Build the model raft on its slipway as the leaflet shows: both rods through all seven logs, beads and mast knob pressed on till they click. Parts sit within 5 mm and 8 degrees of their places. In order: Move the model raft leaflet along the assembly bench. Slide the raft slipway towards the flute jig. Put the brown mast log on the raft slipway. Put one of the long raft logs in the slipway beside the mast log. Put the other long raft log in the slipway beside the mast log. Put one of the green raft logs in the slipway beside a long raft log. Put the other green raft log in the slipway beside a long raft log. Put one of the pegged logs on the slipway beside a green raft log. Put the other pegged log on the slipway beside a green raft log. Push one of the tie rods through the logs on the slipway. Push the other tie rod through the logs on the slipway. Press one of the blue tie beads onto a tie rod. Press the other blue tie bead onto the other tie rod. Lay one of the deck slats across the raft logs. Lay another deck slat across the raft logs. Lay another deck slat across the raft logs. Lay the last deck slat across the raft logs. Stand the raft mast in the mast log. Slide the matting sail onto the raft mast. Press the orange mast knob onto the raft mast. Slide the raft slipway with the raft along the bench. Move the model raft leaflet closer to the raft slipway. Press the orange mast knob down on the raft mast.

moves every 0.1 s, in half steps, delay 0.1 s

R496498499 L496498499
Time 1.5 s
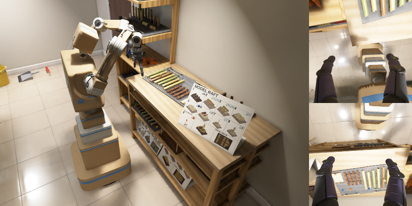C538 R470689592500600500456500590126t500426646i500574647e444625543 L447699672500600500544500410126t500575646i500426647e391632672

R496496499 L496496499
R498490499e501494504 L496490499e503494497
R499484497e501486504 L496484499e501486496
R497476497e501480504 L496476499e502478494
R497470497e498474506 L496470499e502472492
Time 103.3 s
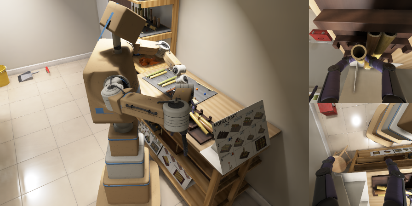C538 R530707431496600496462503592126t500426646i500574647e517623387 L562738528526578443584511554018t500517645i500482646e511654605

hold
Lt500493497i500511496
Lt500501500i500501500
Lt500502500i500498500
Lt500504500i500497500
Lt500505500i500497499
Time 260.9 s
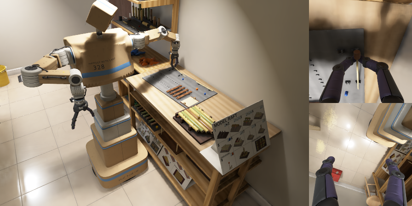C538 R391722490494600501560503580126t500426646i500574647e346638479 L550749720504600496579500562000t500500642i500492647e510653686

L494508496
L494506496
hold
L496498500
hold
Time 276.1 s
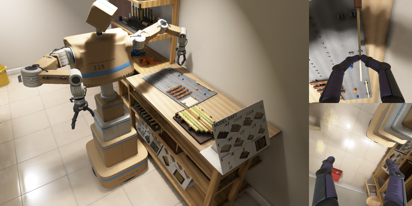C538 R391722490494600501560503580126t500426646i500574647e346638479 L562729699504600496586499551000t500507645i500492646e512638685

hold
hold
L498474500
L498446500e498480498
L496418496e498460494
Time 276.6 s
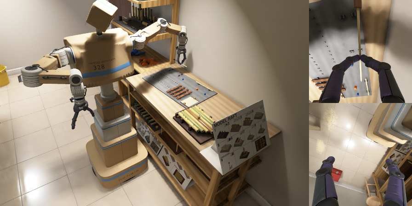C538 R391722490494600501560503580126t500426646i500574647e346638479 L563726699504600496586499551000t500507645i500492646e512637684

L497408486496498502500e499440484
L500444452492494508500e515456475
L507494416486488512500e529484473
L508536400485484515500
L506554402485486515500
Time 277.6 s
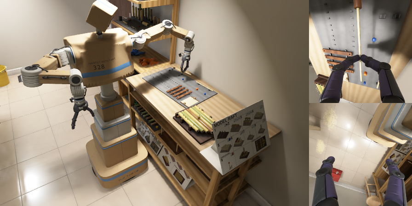C538 R391722490494600501560503580126t500426646i500574647e346638479 L564729658486597478572525564000t500507644i500492646e522638675

L490530388493488516500
L488526384493490514500
L484518387495492514500
L478512389497492514500
L476508385497492514500
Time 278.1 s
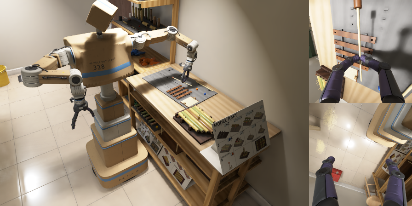C538 R391722490494600501560503580126t500426646i500574647e346638479 L560737624474592471560539570000t500507644i500492646e532648663

L472502385499492514500
L468498387501492514500
L464492385500492512500
L460486387502492512500
L456482392504494512500e522514433
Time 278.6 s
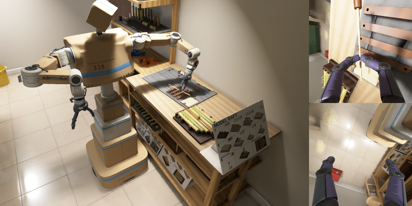C538 R391722490494600501560503580126t500426646i500574647e346638479 L551737593465588469549545574000t500507644i500492646e538654649

L454480392504494510500
L450474394506492510500
L442470396508492510500e513500423
L438464400510494506500e511484422
L435462406512494504500e505478420
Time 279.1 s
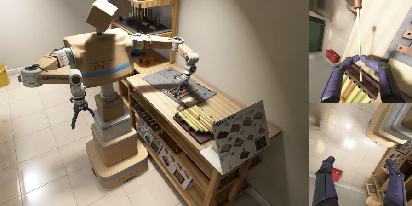C538 R391722490494600501560503580126t500426646i500574647e346638479 L537730565459587474541543580000t500507644i500492646e542654630

L429458411514492503500e501470416
L425456417516490501500t500474484i500541468e497468412
L421452423518486497500e491460410
L415450427520484491500e483450407
L410448437523480485500e468436401
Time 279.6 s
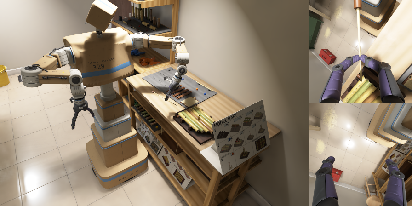C538 R391722490494600501560503580126t500426646i500574647e346637479 L517719543463591484532529590000t500507644i500492646e540644607

L408446447525474479500e454428398
L419448463523470475500e445426406
L431456476521468471500e437426416
L450464490517468469500e433430430
L466472499511470470500e436438446
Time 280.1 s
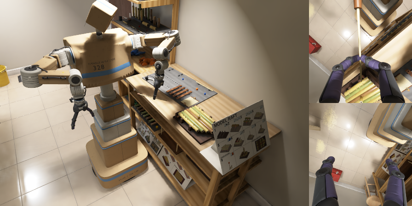C538 R391722489494600501560503580126t500426646i500574647e346638479 L498708534489599497511504599000t500507644i500492646e525625585

L478480505507474476500e445450462
L486486504505482484500e457464474
L492490504504490492500e473482485
hold
hold
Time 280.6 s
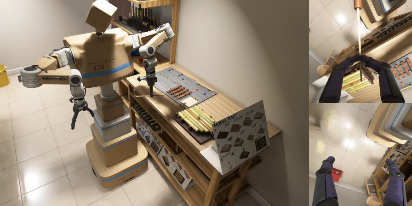C538 R390722489494600501560503580126t500426646i500574647e346638479 L495705534503600501496499600000t500507644i500492646e516616579

hold
hold
hold
L502500504
hold
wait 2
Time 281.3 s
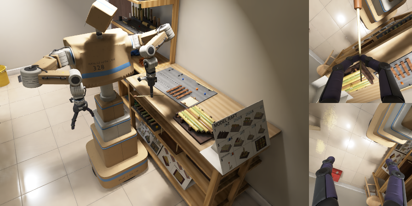C538 R391722489494600501560503580126t500426646i500574647e346638479 L495705535503600501497499600000t500507644i500492646e516616580

B501499501
B504497503
B509494507
B514491510
B518488514
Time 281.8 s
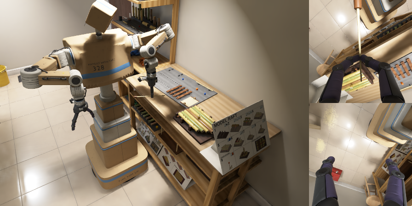C538 R392722485494600501559503581126t500426646i500574647e348638473 L496705532503600501495499600000t500507644i500492646e516616577

B522486517
B526483520
B531480524
B535478526
B537476528
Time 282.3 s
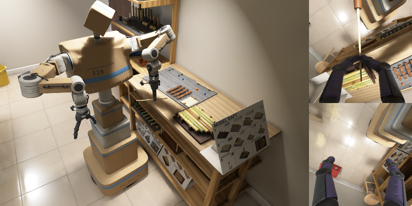C538 R401722466494600500552503585126t500426646i500574647e358638451 L501705522503600501487499599000t500507644i500492646e517616568

B540474531
B542473532
Lt500475485i500541467 B545472534
B546472534
B546471535
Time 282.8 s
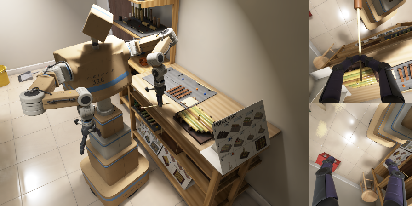C538 R417722439494600500542503591126t500426646i500574647e376638419 L510705506503600502475499597000t500507645i500493646e520616555

B547470536
B546471535
B546471535
B544472534
B543473532
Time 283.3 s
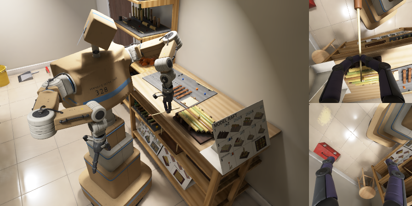C538 R438722413494600499529503596126t500426646i500574647e400638388 L521705491502600502463499593000t500507645i500493645e525616541

B541474530
B536477527
B534478526
B529481523
B526483520
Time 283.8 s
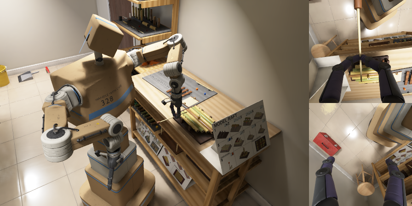C538 R455722396495600499520503598126t500426646i500574647e418638369 L531705481502600502454499589000t500507645i500493645e530616532

B522486516
L498498504 B517489513
B513491510
B508494506
hold
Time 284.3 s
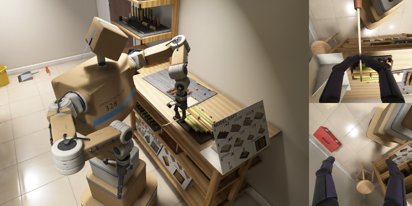C538 R466722387495600498515503599126t500426646i500574647e431638357 L536705476502600502449499586000t500507645i500493645e533616527

hold
hold
hold
hold
hold
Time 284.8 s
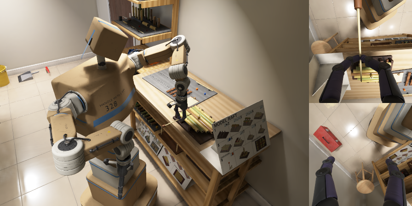C538 R466722387495600498515503599126t500426646i500574647e432638356 L536705476502600502449499586000t500507645i500493645e533616526

hold
hold
E491507
E467527
E436552
E412572
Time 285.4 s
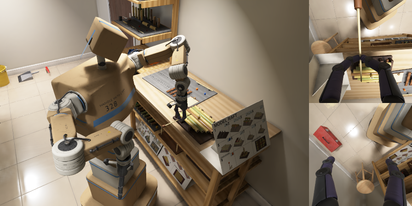C538 R466722387495600498515503599126t500426646i500574647e432638356 L536705476502600502449499586000t500507645i500493645e533616526

E406576
E424562
E454537
hold
hold
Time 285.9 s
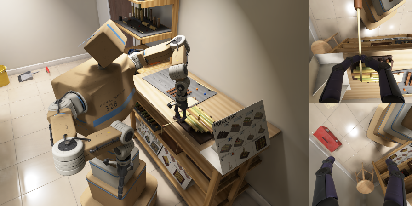C538 R466722387495600498515503599126t500426646i500574647e432638356 L536705476502600502449499586000t500507645i500493645e533616526

hold
hold
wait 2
L500518504
L504542506
L506564510500498500500
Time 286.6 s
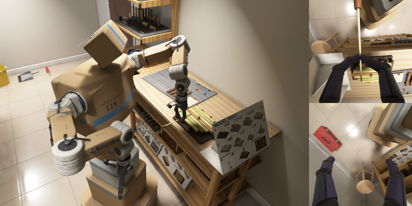C538 R466722387495600498515503599126t500426646i500574647e432638356 L536708477502600502449499586000t500507645i500493645e534619525

L508582510
L510596512
L510600512498498500500e514564488
L510594512
L508580510498498498500
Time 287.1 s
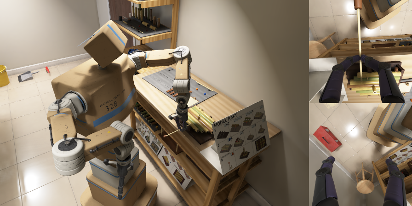C538 R466722387495600498515503599126t500426646i500574647e432638356 L539730479501600503448498585000t500507645i500493645e538632523

L504562508
L502542506
L502520504
hold
L498498502
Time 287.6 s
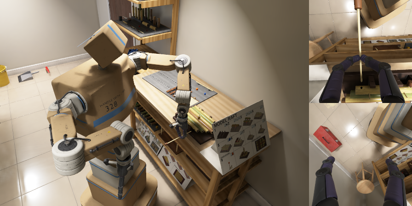C538 R466722387495600498515503599126t500426646i500574647e432638356 L541745480502600502447499585000t500507645i500493645e539642522

L498498502
hold
L502496504
L506494506
L508494508
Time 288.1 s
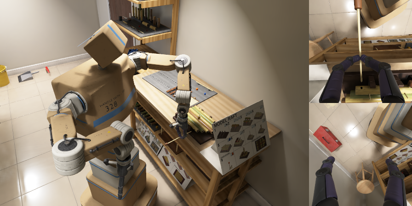C538 R466722387495600498515503599126t500426646i500574647e432638356 L542745480502600502447499585000t500507645i500493645e540642523

L510496510
L510496510
L508496508
L506496506
L506496508
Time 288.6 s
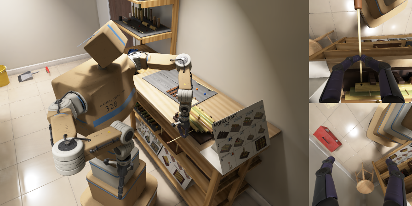C538 R466722387495600498515503599126t500426646i500574647e432638356 L544744482502600502447499585000t500507645i500493645e540642524

L508496508
L506496508
L504498506
L504498506
L504498506
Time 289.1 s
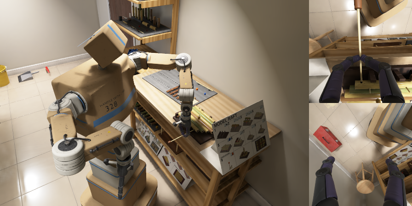C538 R466722387495600498515503599126t500426646i500574647e432638356 L546744483502600502447499585000t500507645i500493645e540642526

L504496506
L504498504
L504498504
hold
hold
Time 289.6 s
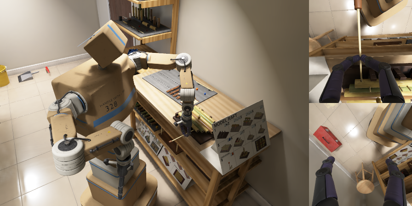C538 R466722387495600498515503599126t500426646i500574647e432638356 L548744484502600502447499585000t500507645i500493645e541642527

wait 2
L502496506500500502500
L506494508498500502500
L508494508498498502500
L508494508498500504500
L508496510498500504500
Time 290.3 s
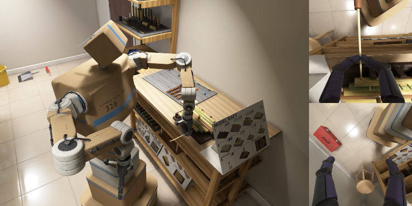C538 R466722387495600498515503599126t500426646i500574647e432638356 L549744485501600501447499585000t500507645i500493645e541642528

L508496508496500502500
L508496508
L508496508
L508496508
L508498508
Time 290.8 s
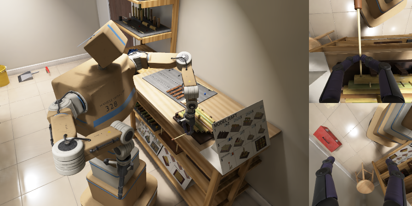C538 R466722387495600498515503599126t500426646i500574647e432638356 L552743487499600499447500585000t500507645i500493645e541642531

L508498508
L508498508
L508496508
L508496508
L508498508
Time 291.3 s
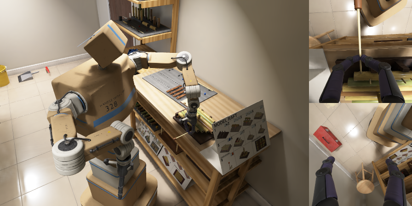C538 R466722387495600498515503599126t500426646i500574647e432638356 L555743488499600499447500585000t500507645i500493645e542642532

L508498508
L506498508
L506498508
L508498508
L508498508
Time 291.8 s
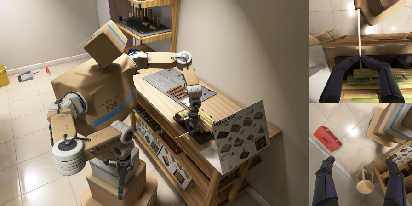C538 R466722387495600498515503599126t500426646i500574647e432638356 L557743490499600499447500585000t500507645i500493645e542642533

L508496508
L508496508
L508498508
L504498506
hold
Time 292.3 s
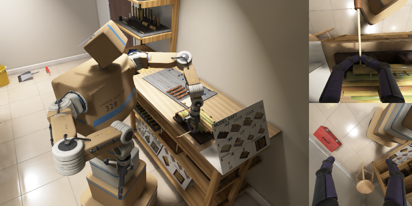C538 R466722387495600498515503599126t500426646i500574647e432638356 L560743492499600499447500585000t500507645i500493645e542642534

L500496502
hold
hold
Lt500485493i500526484
Lt500499499i500503499
Lt500502500i500498500
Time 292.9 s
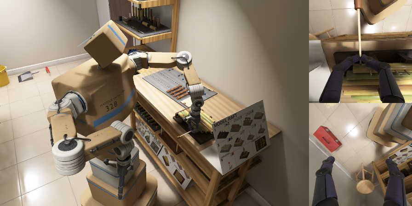C538 R466722387495600498515503599126t500426646i500574647e432638356 L561743492499600499447500585000t500508645i500493646e542642534

Lt500502500i500498500
hold
hold
Lt500500499
hold
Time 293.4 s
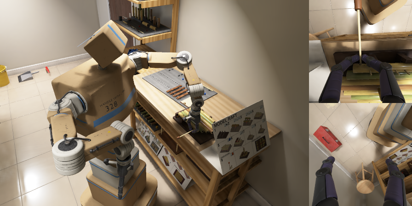C538 R466722387495600498515503599126t500426646i500574647e432638356 L561743492499600499447500585004t500511645i500490646e542642534

hold
hold
L496492502
L496482500
L492474496
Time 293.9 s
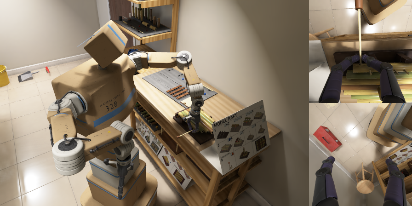C538 R466722387495600498515503599126t500426646i500574647e432638356 L560742492499600499447500585004t500511645i500490646e542642534

L484476490i500499500
L472484485t500501501
L458492477t500502501i500498500
L449496471t500502501
L445498469i500498501
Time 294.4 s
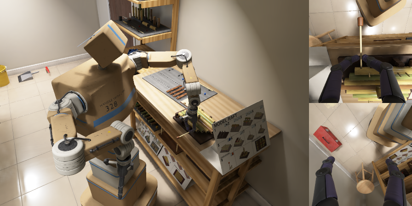C538 R466722387495600498515503599126t500426646i500574647e432638356 L552739487499600499447500585007t500512645i500489646e541639532

L447498469
L447498469500500502500
L445498469
L447498471
L449498471
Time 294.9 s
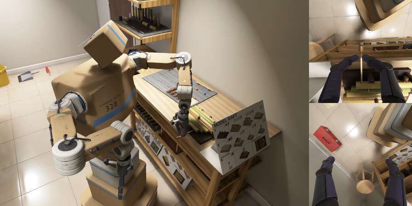C538 R466722387495600498515503599126t500426646i500574647e432638356 L538739478498600500447499585008t500512646i500487647e540641525

L456498475
L470498485
L486498494
hold
hold
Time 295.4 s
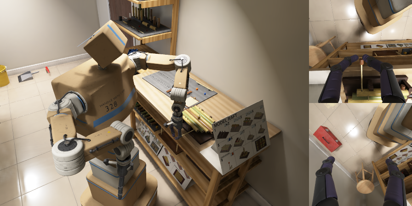C538 R466722387495600498515503599126t500426646i500574647e432638356 L531739474498600500447499585008t500512646i500487647e539641520

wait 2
Lt500498499i500504498
Lt500489496i500518492
Lt500497499i500507498
Lt500488494i500519490
Lt500499500i500502500
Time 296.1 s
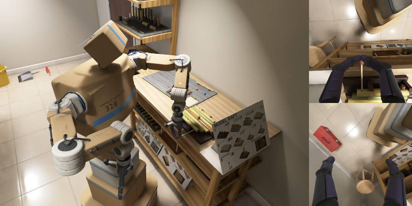C538 R466722387495600498515503599126t500426646i500574647e432638356 L532739474498600499447499585000t500508644i500495644e539641521

Lt500489495i500515492
L498500502t500500501i500500501
L498504502t500492496i500512494
L496508504t500501501i500500501
L496508504t500502501i500495502
L498508504
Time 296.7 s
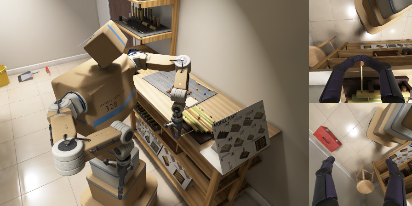C538 R466722387495600498515503599126t500426646i500574647e432638356 L531740474498600499447499585000t500509645i500495645e539642520

L500508504t500501501
L502506506
L506504508
L508502510
L508500510
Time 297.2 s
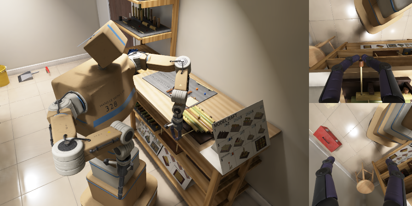C538 R466722387495600498515503599126t500426646i500574647e432638356 L533743475498600500447499585003t500510646i500491646e539644521

L508500508
L508500508
L506498508
L508496508
L508496508
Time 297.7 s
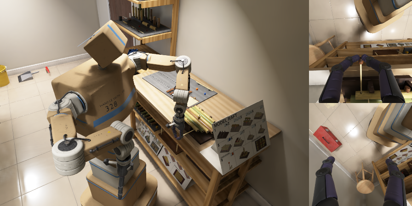C538 R466722387495600498515503599126t500426646i500574647e432638356 L535743477498600499447499585003t500510646i500491646e540644523

L508498508
L508498508
L508498508
L508498508e500494500
L508498508
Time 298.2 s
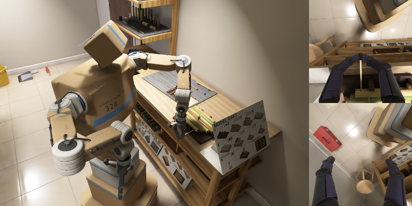C538 R466722387495600498515503599126t500426646i500574647e432638356 L538743478498600499447499585003t500510646i500491646e540644525

L510496510
L508498510
L508498508
L508498508
L508498508
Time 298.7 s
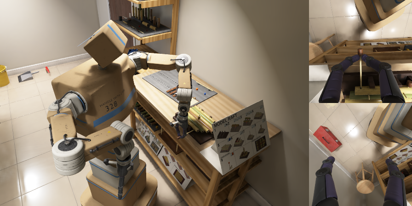C538 R466722387495600498515503599126t500426646i500574647e432638356 L540743480498600499447499585003t500510646i500491646e540643526

L508498508
L508498508
L508498508
L508498508
L508496508
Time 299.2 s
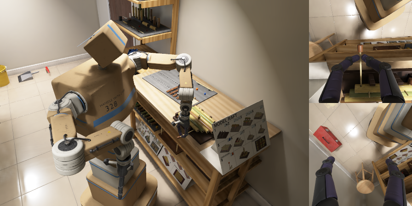C538 R466722387495600498515503599126t500426646i500574647e432638356 L543743482498600499447499585003t500510646i500491646e541643528

L508496508
L508498510
L508498508
L508498508
L508498508
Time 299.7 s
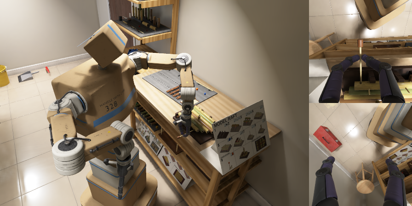C538 R466722387495600498515503599126t500426646i500574647e432638356 L546743483498600499447499585003t500510646i500491646e541643529

L508496508
L508496508
L508498508
L508498508
L508498508
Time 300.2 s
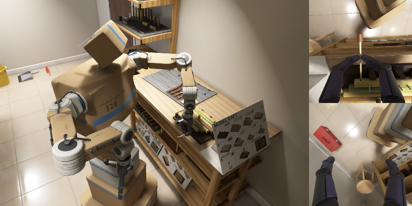C538 R466722387495600498515503599126t500426646i500574647e432638356 L548743485498600499447499585003t500510646i500490646e541643530

L508498508
L508498508
L508498508
L508496508
L508496508
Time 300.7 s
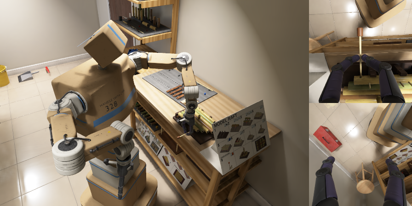C538 R466722387495600498515503599126t500426646i500574647e432638356 L551743486498600499447499585003t500510646i500490646e542643531

L508498508
L508498508
L506498508
L508498508
L508498508
